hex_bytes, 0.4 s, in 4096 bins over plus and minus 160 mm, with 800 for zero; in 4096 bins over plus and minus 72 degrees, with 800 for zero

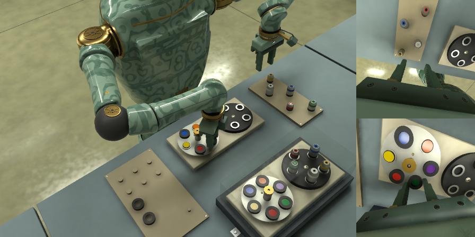R 42 858 675, 0 100 1, 41 0 91, 36. L 248 779 944, 0 100 0, -81 0 -59, 47. Camera 1764, -6 74 67, 100 8 0

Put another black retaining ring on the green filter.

7FF802817800800800B9C80080080080080080091D
